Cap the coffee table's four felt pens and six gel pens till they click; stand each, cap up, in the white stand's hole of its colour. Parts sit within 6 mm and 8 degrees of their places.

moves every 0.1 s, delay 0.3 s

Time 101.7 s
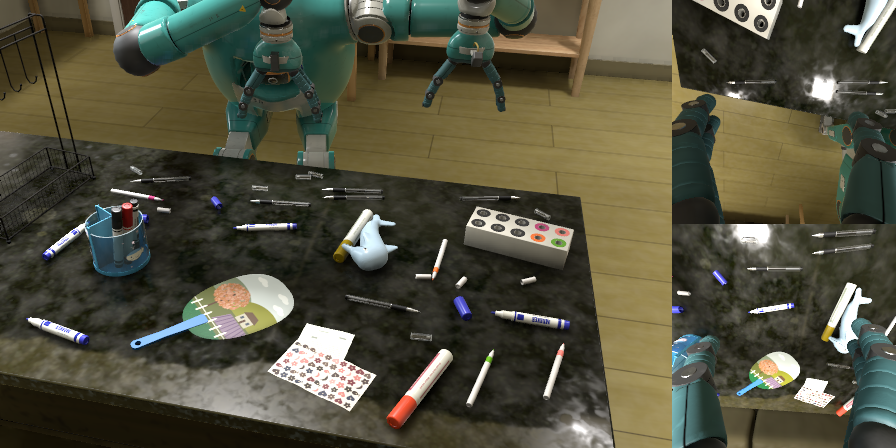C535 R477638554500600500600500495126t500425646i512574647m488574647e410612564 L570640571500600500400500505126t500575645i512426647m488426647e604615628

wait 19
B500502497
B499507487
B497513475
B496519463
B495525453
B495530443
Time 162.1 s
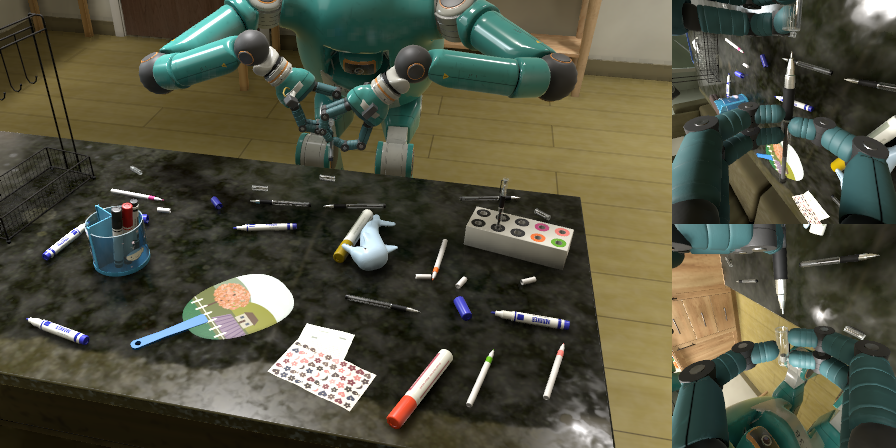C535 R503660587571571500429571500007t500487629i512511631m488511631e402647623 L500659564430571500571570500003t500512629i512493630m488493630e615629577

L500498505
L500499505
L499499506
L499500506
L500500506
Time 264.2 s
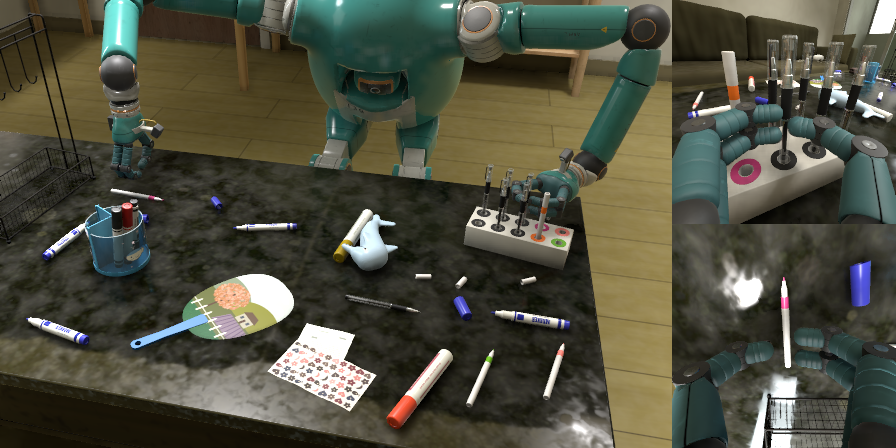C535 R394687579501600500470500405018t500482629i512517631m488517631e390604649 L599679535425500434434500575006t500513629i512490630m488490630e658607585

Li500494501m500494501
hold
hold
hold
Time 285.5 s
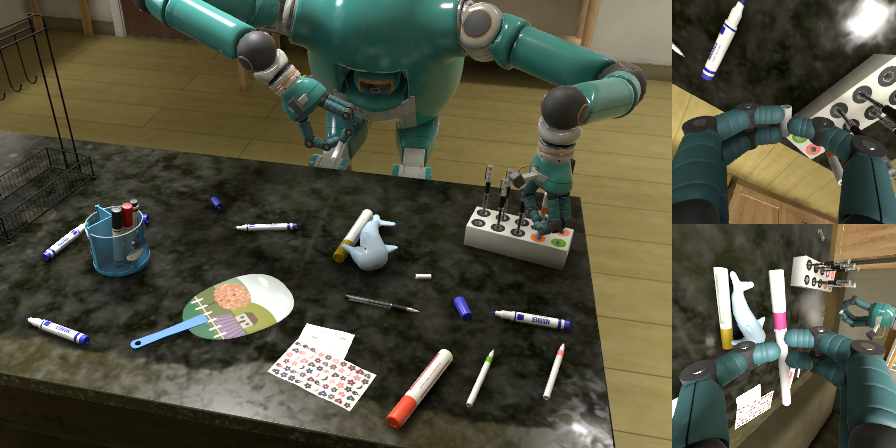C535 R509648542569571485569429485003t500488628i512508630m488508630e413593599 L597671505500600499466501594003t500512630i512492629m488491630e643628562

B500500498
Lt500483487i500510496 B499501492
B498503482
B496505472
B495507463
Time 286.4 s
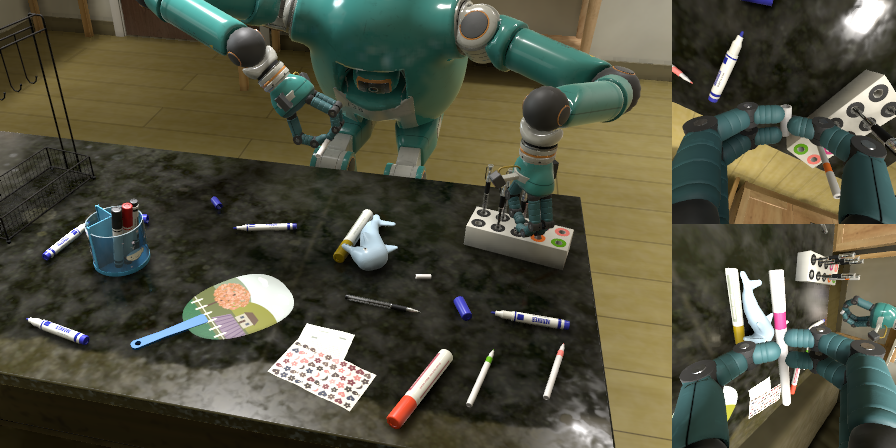C535 R500648546567571478567429479003t500488628i512508630m488508630e409593615 L584670501500600500475500597003t500512630i512492629m488491630e634628551

B492513428
B491514424
B491514421
B491514419
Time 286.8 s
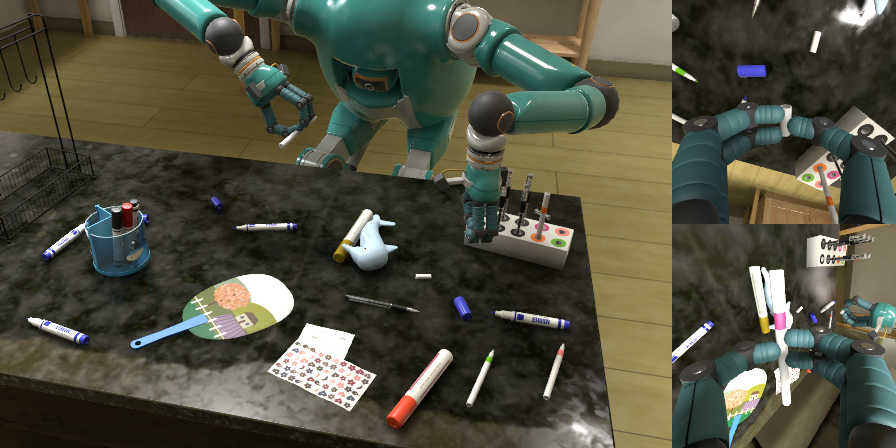C535 R483648557562571466562429467003t500488628i512508630m488508630e407593642 L558670496500600500493500600003t500512630i512492629m488491630e615628536

Lt500483486i500509497m500513492 B491514418
B491514418
B491514420
B491514422
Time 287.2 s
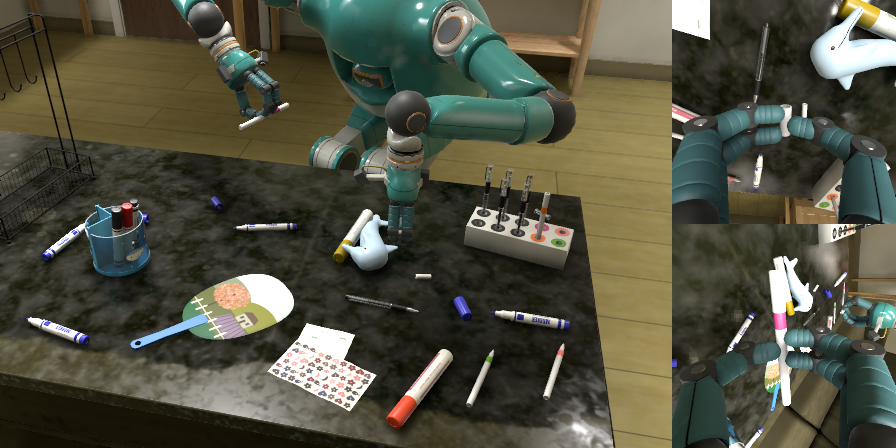C535 R466648574552571452552429453003t500488628i512508630m488508630e412593676 L524670498500600500517500599003t500512630i512492629m488491631e588628523

B491514426
B491513429
B492511435
B493510442
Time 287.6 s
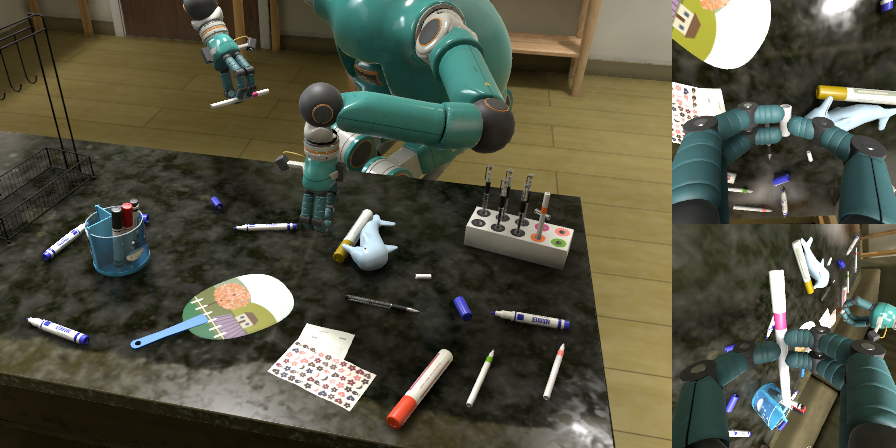C535 R453648596539571441540429442003t500488628i512508630m488508630e424593707 L491670507500600500540500592003t500512630i512492630m488491631e560628517

B494509448
B495508456
B496506465
B497504474
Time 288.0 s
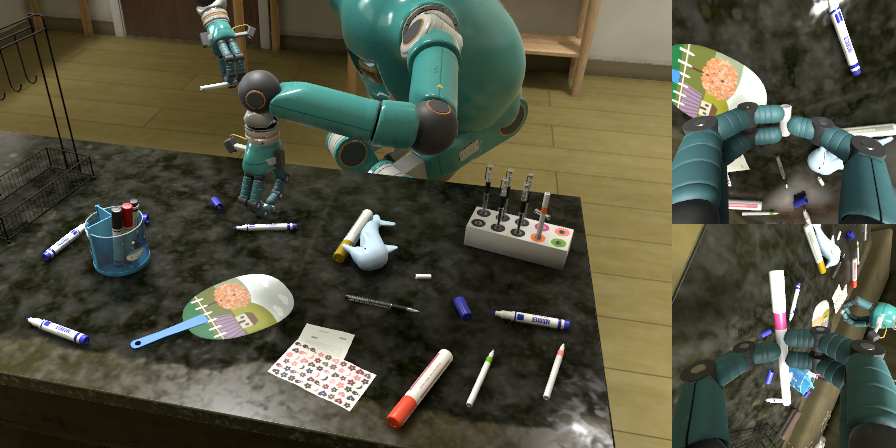C535 R447648614528571435528429435003t500488628i512508630m488508630e439593728 L468670520500600500557500582003t500512630i512492630m488491631e538628517

B498502484
B499501493
Lt500483485i500508497m500513491 B497501496
B492502493
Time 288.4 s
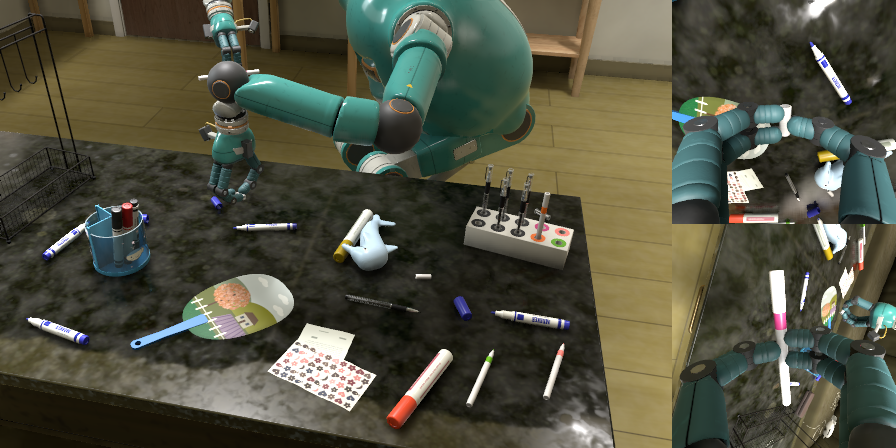C535 R445648624521571432522429433003t500488628i512508630m488508630e446593737 L456670529500600500564500576003t500512630i512492630m488491631e528628518

B486504486
B479505479
B473507473
B468508468
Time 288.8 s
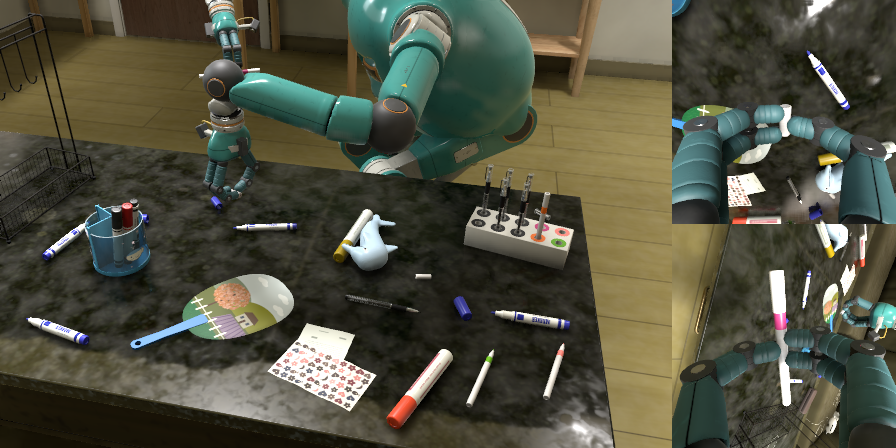C535 R446648627520571432520429432003t500488628i512508630m488508630e451593739 L456671531500600500566500575003t500511630i512492630m488491631e528628519

B462510463
B457512457
B452513452
B448514448
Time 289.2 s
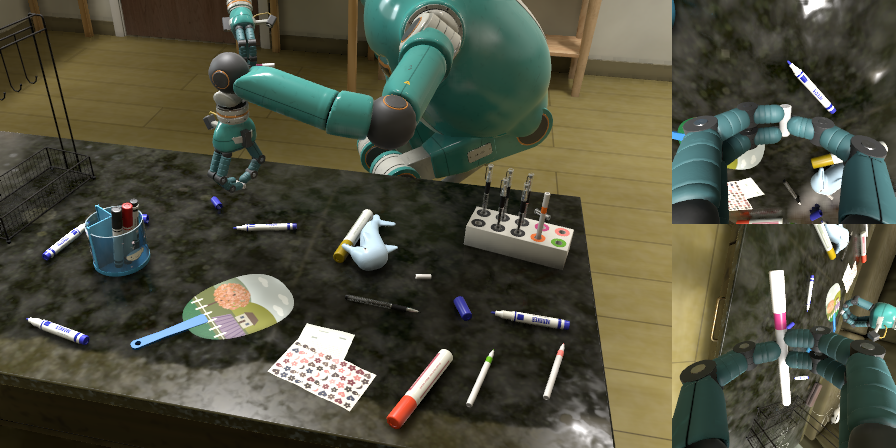C535 R456648638514571431514429431003t500488628i512508630m488508630e472593750 L457671541500600500572500569003t500511630i512492630m488491631e528628523

B444516444
B441518440
B438519437
B435519434
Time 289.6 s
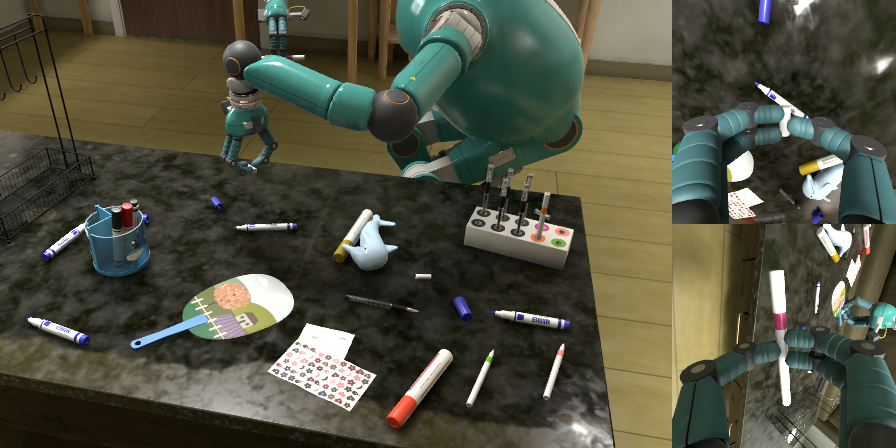C535 R475648654504571429504429430003t500488628i512508630m488508630e510593764 L463671559500600500582500558003t500511630i512492630m488491631e530628531

B433519432
B431520430
B430521429
B429522429
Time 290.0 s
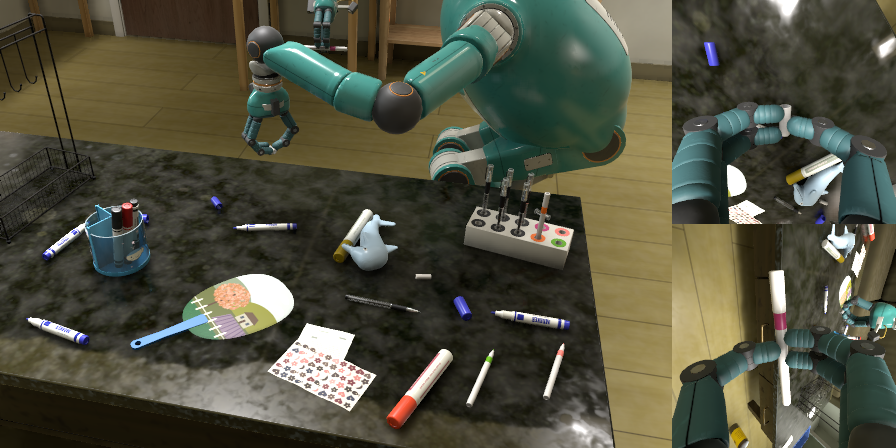C535 R503648671490571430491429430003t500488628i512508630m488508630e560593772 L473670580500600500591500541003t500511630i512492630m488491631e534628540

B429522428
B430521429
L500501500501500500500 B431520430
B432520431
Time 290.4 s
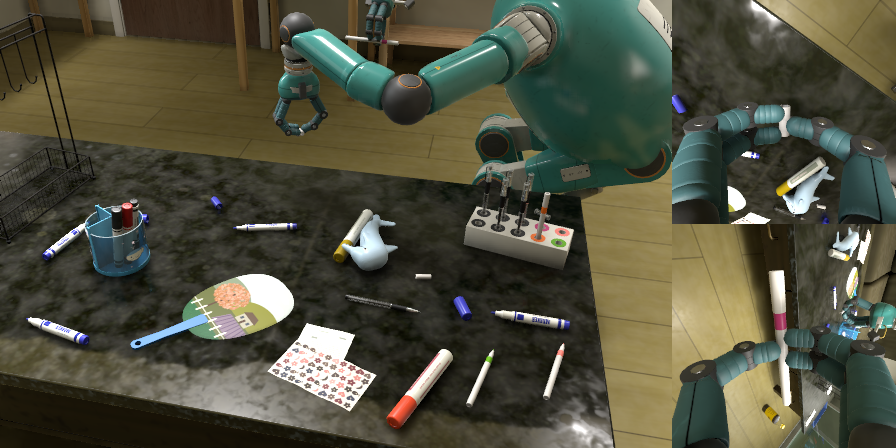C535 R538648683475571434476429434003t500488628i512508630m488508630e615593769 L489670600500600500598500521003t500511629i512492630m488491631e540628548

B433520433
Lt500483485i500507498m500514491 B436519436
B440517440
B444516443
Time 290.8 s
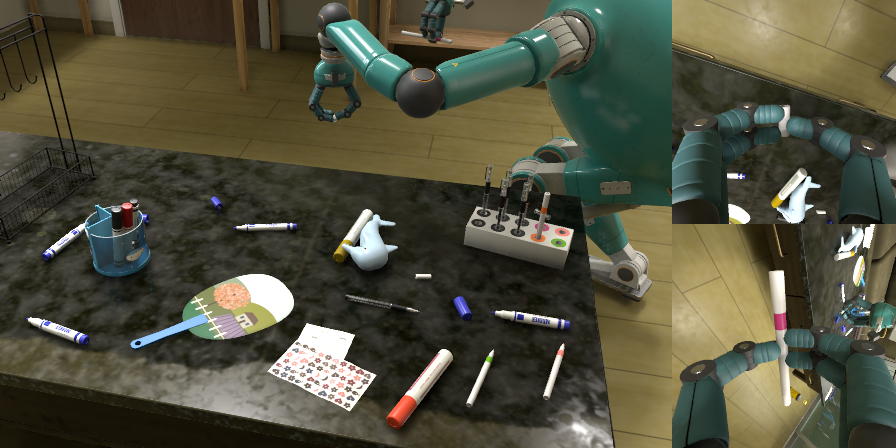C535 R574648687462571440463429440003t500488628i512508630m488508630e666593756 L509670617500600500600500500003t500511630i512492630m488490631e548628555

B447515446
B451514451
B456512456
B461510461
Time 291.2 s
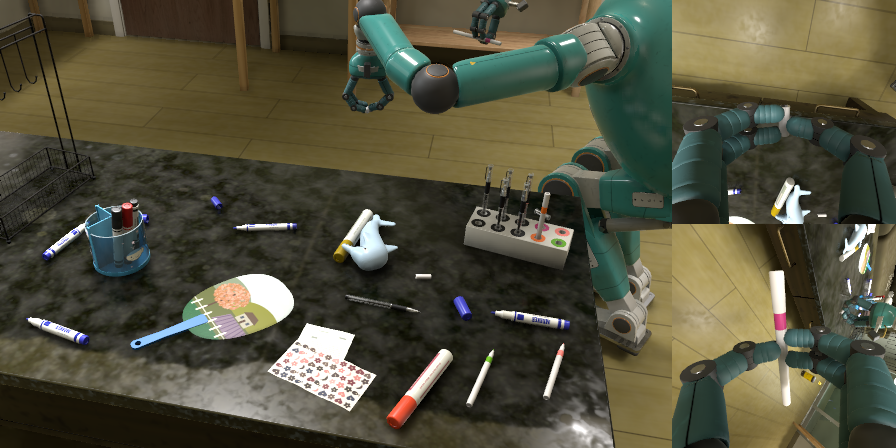C535 R605648685452571448452429448003t500488628i512508630m488508630e707593737 L528671627500600500598500482003t500511630i512492630m488490631e555628559

B466509466
B472507472
B478506478
B484504484
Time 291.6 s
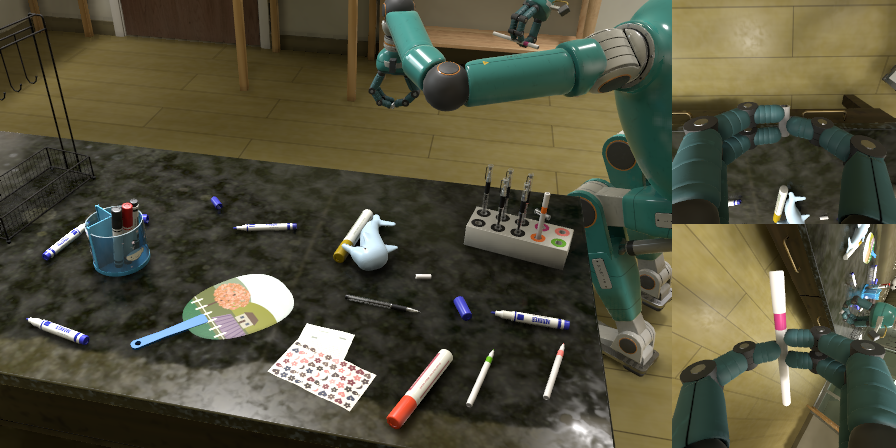C535 R626648680446571455446429454003t500488628i512508630m488508630e732593720 L542671633500600500595500470003t500511630i512492630m488490631e560628561

B490502490
hold
hold
hold
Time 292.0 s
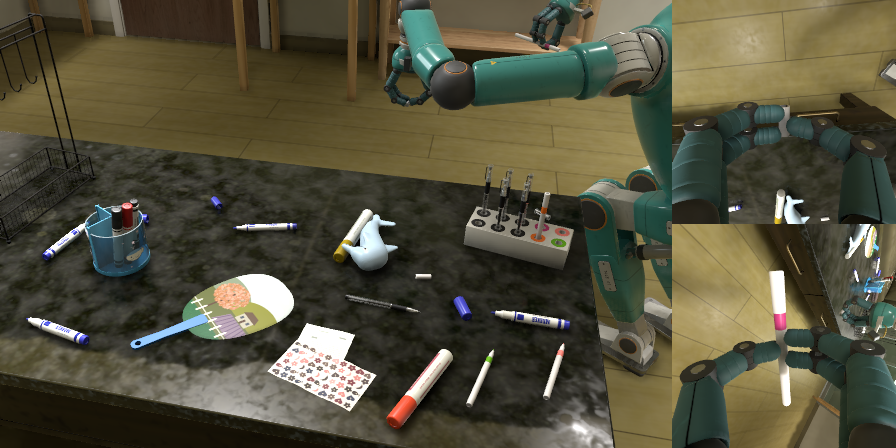C535 R636648676443571458443429458003t500488628i512508630m488508630e743593711 L550671634500600501593500464003t500511630i512492630m488490631e563628562

hold
hold
hold
B498502500
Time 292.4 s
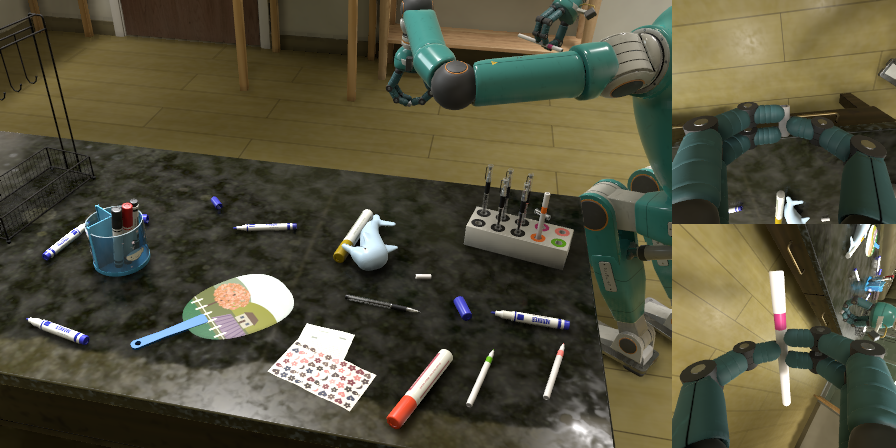C535 R636648677443571458443429458003t500488628i512508630m488508630e743593711 L550671635500600501593500464003t500511630i512492630m488490631e563628562

B496505500
B493508500
B491511500
B489513501
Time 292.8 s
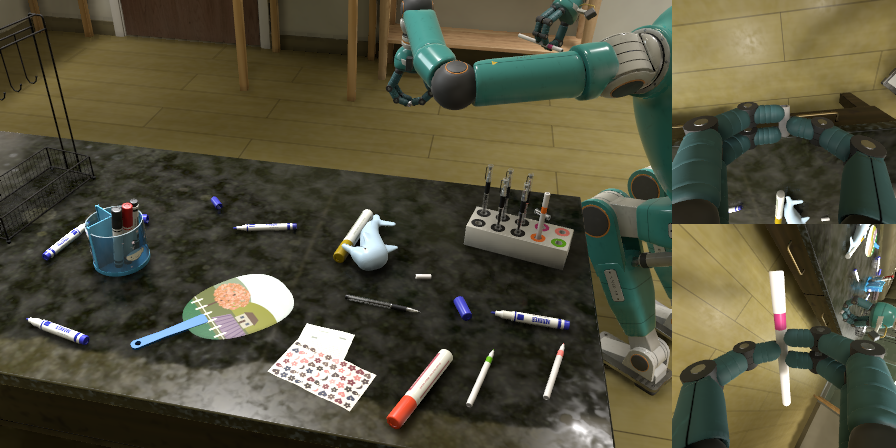C535 R636648676443571458443429458003t500488628i512508630m488508630e742593710 L550671634500600500593500464003t500511630i512492630m488490631e562628561

B486515501
B484517501
B482520500
B481523500
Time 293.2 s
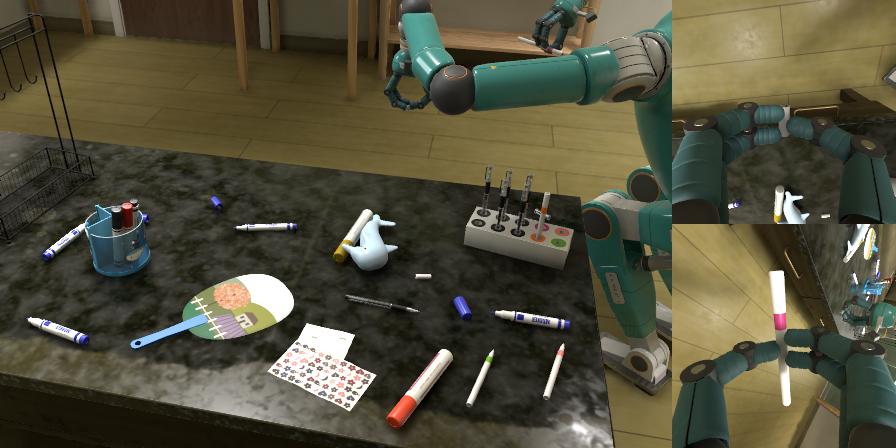C535 R634648668443571458443429458003t500488628i512508630m488508630e741593703 L548671626500600500593500464003t500511630i512492630m488490631e561628554

Lt500483484i500506499m500515490 B479525501
B477526501
B475528501
B473530501
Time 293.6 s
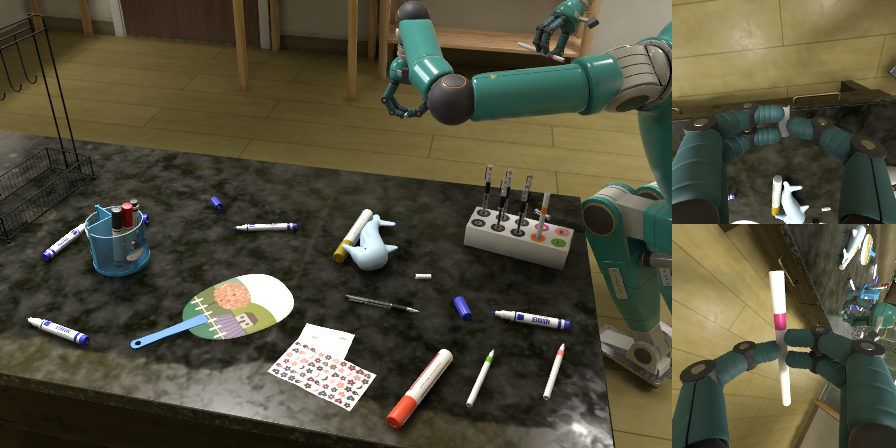C535 R632648656443571458443429458003t500488628i512508630m488508630e738593691 L545671614500600501593500464003t500511630i512492630m488490631e558628541

B472532501
B471533501
B470534501
B468536501
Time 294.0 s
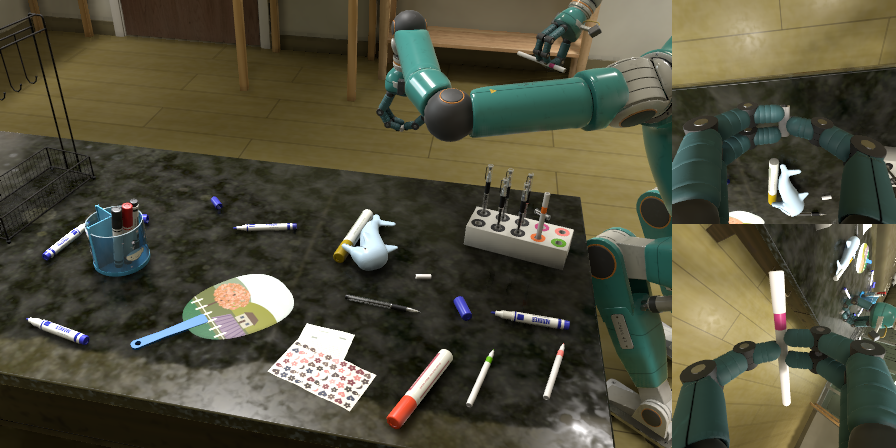C535 R628648639443571458444429457003t500488628i512508630m488508630e734593674 L542671596500600501593500464003t500511630i512492630m488490631e555628524

B467537501
B466538502
B466539502
B465540501
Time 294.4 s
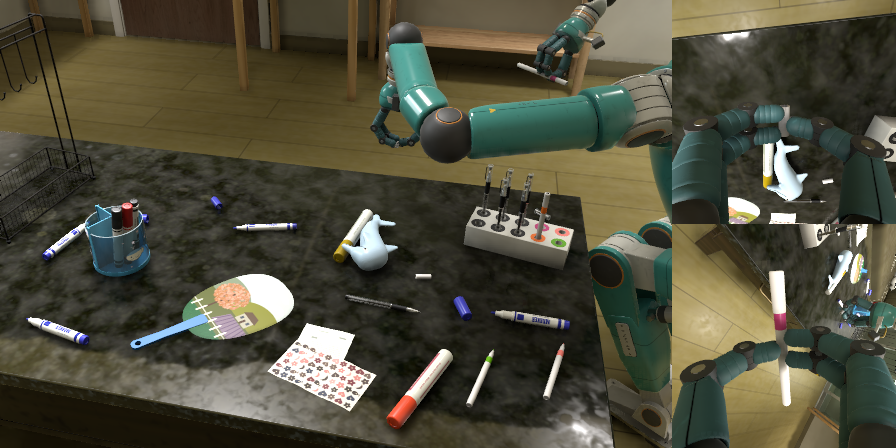C535 R623648619443571458444429457003t500488628i512508630m488508630e729593654 L537671576500600501594500465003t500511630i512492630m488490631e551628504

B465540501
B465540501
B465540501
B464540501
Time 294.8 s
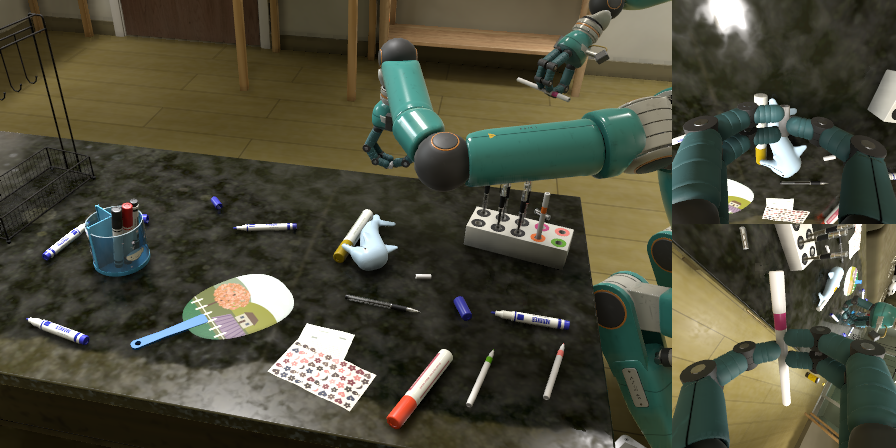C535 R618648596444571457444429457003t500488628i512508630m488508630e724593632 L532671553500600501594500465003t500511630i512492630m488490631e546628481

B464540502
B465540502
B466539501
B466539501
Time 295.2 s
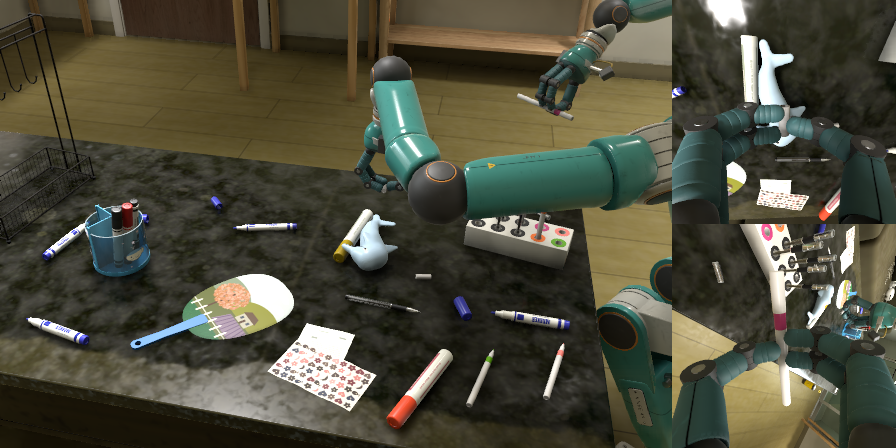C535 R614648573444571457444429457003t500488628i512508630m488508630e719593609 L528671529500600501594500465003t500511630i512492630m488490631e542628457

B466538501
B468537501
B469535501
B470534501
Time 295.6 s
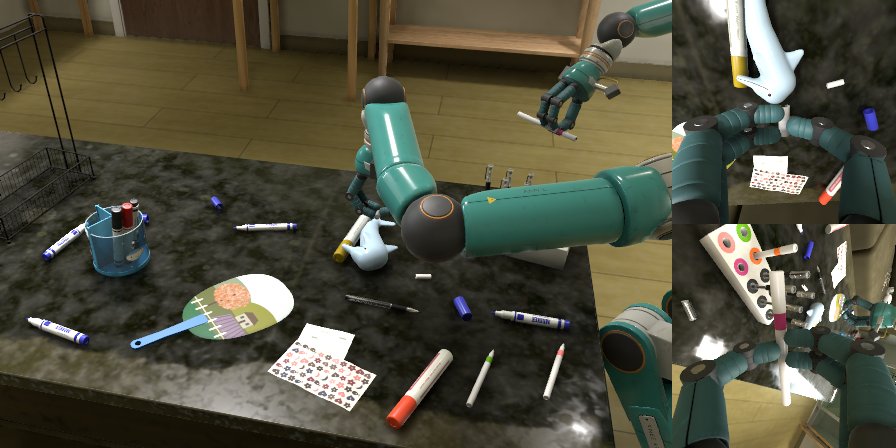C535 R609648550444571457444429456003t500488628i512508630m488508630e714593588 L523671507500600501594500466003t500511630i512492630m488490631e537628435

B471533501
B473531501
B474529501
B476527501
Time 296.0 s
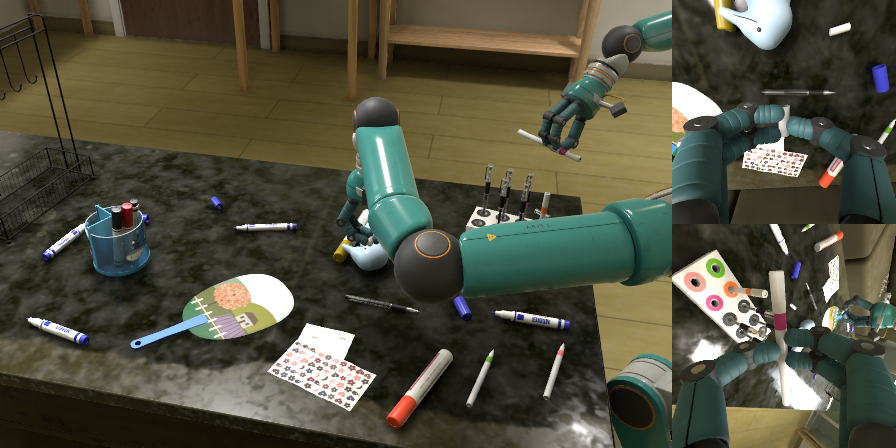C535 R605648531444571457444429456003t500488628i512508630m488508630e710593568 L519671487500600501594500466003t500511630i512492630m488490631e534628415

B478525501
B480523501
B481521501
B483519501
